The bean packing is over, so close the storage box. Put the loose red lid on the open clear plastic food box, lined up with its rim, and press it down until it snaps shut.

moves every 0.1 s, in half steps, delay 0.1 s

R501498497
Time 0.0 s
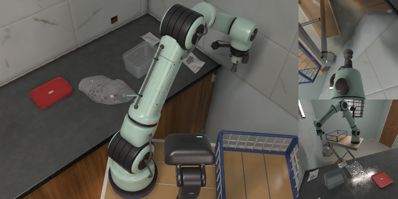C549 R584739495500600500508500600040e524643440

R487500499500502500500
R464504501500506500500
R436508506500508500500
R414512510500510500500
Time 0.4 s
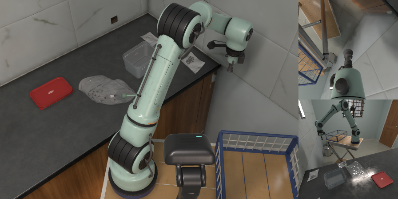C549 R581739495500600500510500600040e522642440

R399514511500512500500
R395516513500512500500
R394516513500512500500
R392516514501512502500
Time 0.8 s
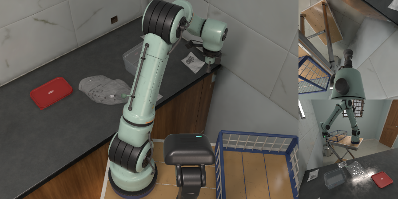C549 R557743499500600500519500598040e511638439

R394516513501510502500
R395514513500510500500
R394514513500512500500
R394514513500512500500
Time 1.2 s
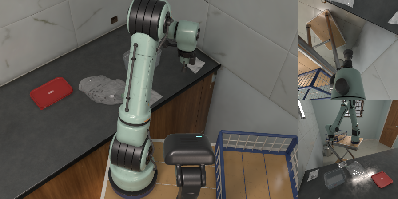C549 R533747502500600500528500596040e500636439

R395514513500512500500
R394514513501512502500
R394516513501512502500e467502509
R394516513500512500500
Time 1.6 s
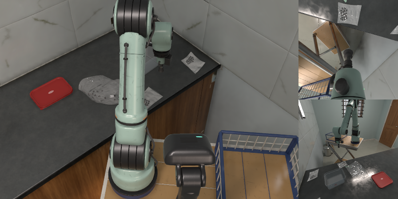C549 R509750506500600500537500593040e491636440

R394514513500512500500
R391514512501512502500
R393514511501512502500
R394516513500512500500
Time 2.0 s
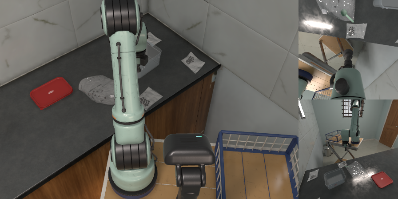C549 R488754509500600500544500590040e482637443

R394516513500510500500
R395516511501510502500
R393514511501512502500
R394514513500512500500
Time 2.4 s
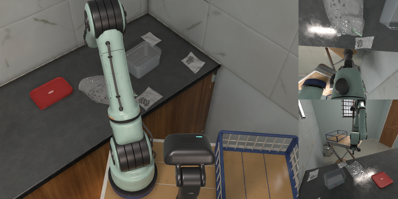C549 R461758512500600500553500585040e470641447

R394514513500512500500
R394514515501512502500
R394516515501512502500
R395516513500512500500
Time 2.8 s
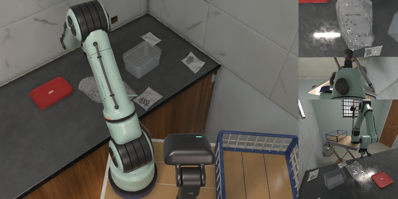C549 R437762516500600500560500580040e458646450

R395516513502512499500
R395516513503512501500
R395520511501510502500e449544518
R397524510501510502500
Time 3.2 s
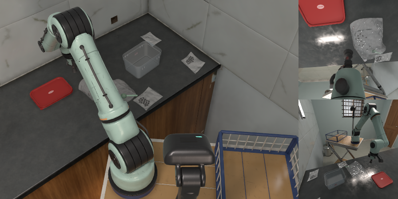C549 R413766520500600500567500574040e444655453

R399534511501512502500
R404544512500512500500
R414558510500510500500
R426572507501508502500
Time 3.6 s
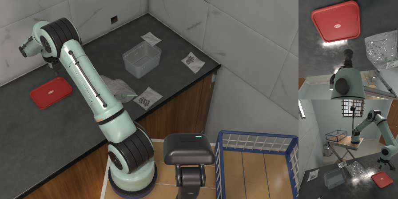C549 R391775523501600499573500568040e431667457

R446578506501506502500
R468578502
R485566499
R497550499
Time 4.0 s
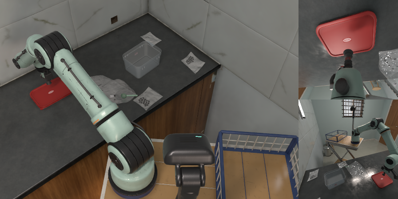C549 R380793524501600499576500565040e421684462

R502528499
R501510497
R501500497
hold
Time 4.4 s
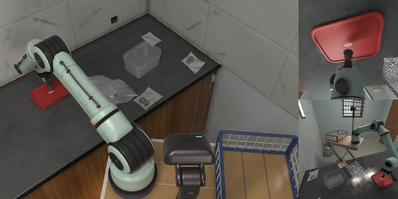C549 R380799524500600499576500565040e420689463

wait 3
R505494496
R505492496
hold
hold
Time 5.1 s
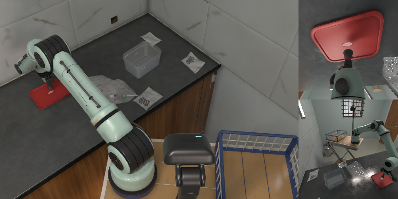C549 R380798524500600500576500565040e420689463

hold
R501518502500500500460
R500538504
R501542502
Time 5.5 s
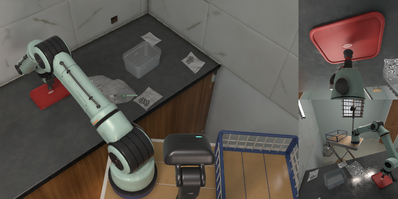C549 R380800524500600499576500565040e419690464

R502530499
R501520497
R501514497
hold
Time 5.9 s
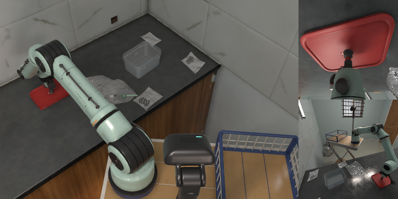C549 R380808525500600500576500565000e418696465

hold
R501496497
R501482497
R500456500
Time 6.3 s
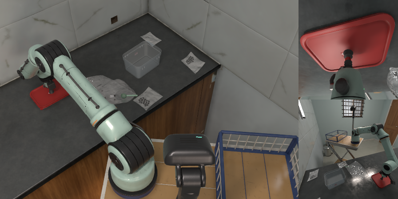C549 R380807524500600499576500565000e418696465

R500436500
R502422499
R502420499
R504430499
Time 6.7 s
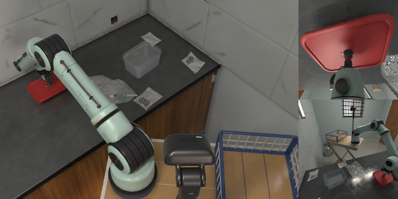C549 R380793525500600500576500565000e420688463

R504446499
R502468499
hold
hold
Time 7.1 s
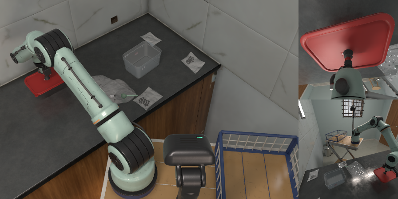C549 R380784525500600499576500565000e423681460

R501498497
R504496499
R520490507
R541482516
R561476524500498500500
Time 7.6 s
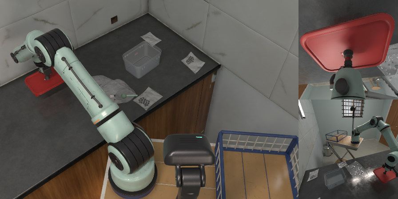C549 R381783525500600500576500565000e423680461

R578472530
R588472534500498500500
R592474537
R594478537500498500500
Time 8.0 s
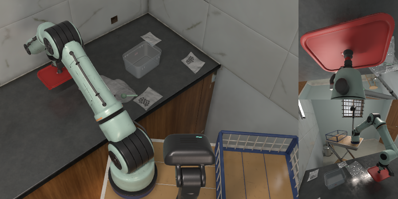C549 R397778532500600500575500566000e432674464

R594480539
R594486539500496500500
R594488539
R597488540502498499500
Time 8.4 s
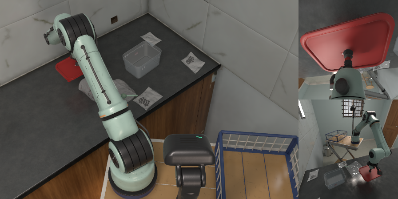C549 R418774540500600500574501568000e443670468

R595490540e557498525
R594490539500498500500e558500527
R596490538
R594490537500498500500
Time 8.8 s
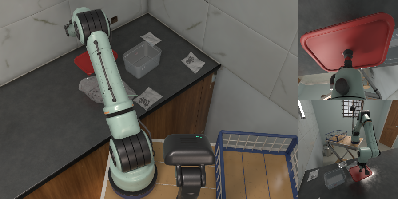C549 R439773549500600500572500569000e456669474

R594490537
R594488537500498500500
R594488539500496500500
R594490539
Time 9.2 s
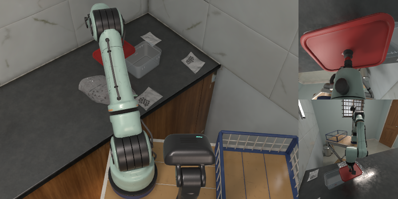C549 R459771558500600500571500570000e467671479

R594496537
R594506537502498499500
R587518535
R566534526
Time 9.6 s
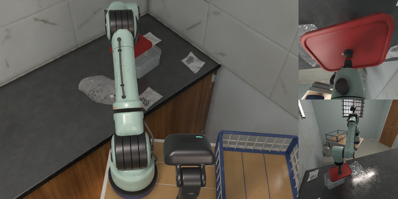C549 R477770565500600500570500571000e478676484

R541546516
R520544507
R507530502
R501514497
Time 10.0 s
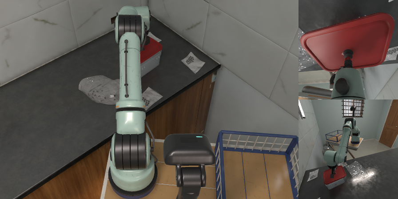C549 R490778571500600500570500571000e483684488

hold
hold
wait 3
R499498498
hold
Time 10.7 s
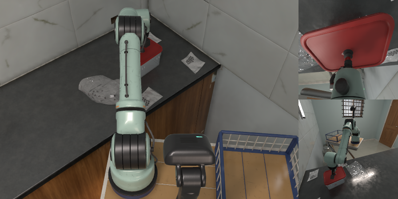C549 R490782571500600500570500571000e483685489

hold
hold
R500504500
R501510502
R502512499
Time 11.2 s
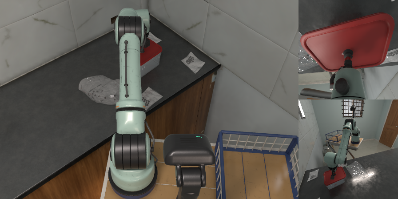C549 R490783571500600500570500571000e483686489

R502512499
R502512499
R501514497
R501516497
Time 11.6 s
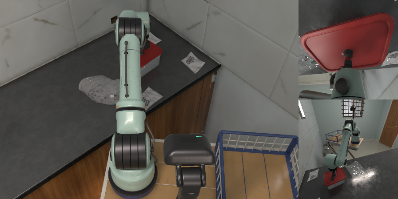C549 R490786571500600500570500571000e483688490

R501524497
R501534497
R500536496
R500534496
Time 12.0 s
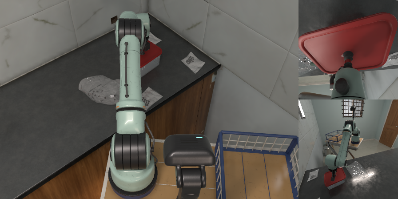C549 R490788571500600501570499571000e483689491

R501532497
R501520497
R501506497
R501494497
R501484497
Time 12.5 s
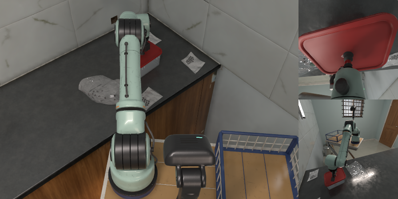C549 R490788571500600501570499571000e483689491

R501482497
hold
hold
R500496500
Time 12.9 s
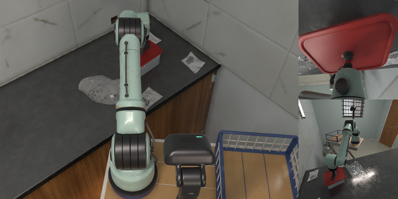C549 R490786571500600500570500571000e483688490

hold
R501504497
R501510497
R501508497
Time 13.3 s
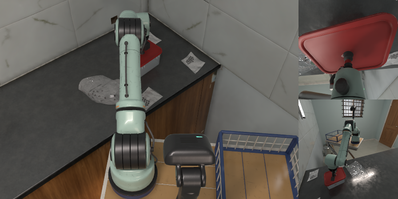C549 R490787571500600500570500571000e483688490

R502502499500500500530
hold
hold
hold
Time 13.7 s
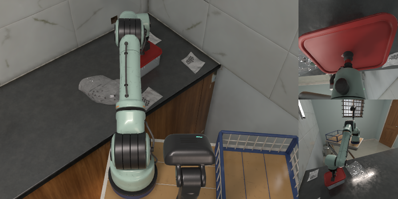C549 R490788571500600500570500571000e483689491

hold
R501502497
hold
R501498497
R501492497
R499476498
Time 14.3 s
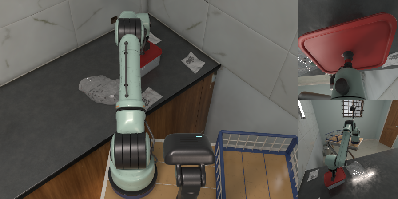C549 R490787571500600500570500571040e483689490

R499456498
R501432497
R503416497
R501412497
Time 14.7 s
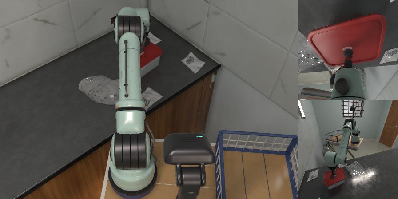C549 R490778571500600500570500571040e483684488

R501420497
R502452499
R502482499
hold
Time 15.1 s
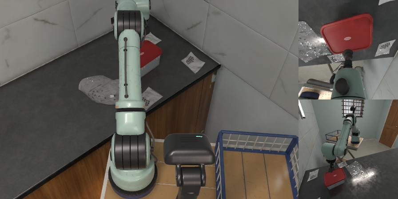C549 R490763571500600500570500571040e483676484

hold
hold
hold
R503498497
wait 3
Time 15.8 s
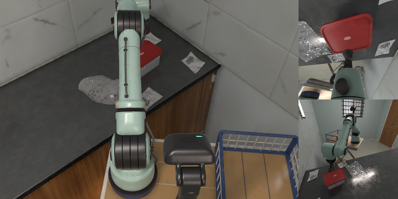C549 R490763571500600500570500571040e483676484

hold
hold
hold
hold
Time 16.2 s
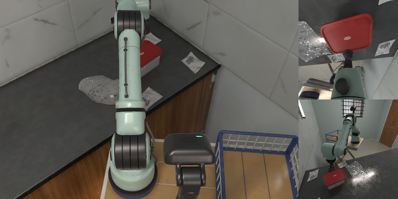C549 R490763571500600500570500571040e483676484

hold
hold
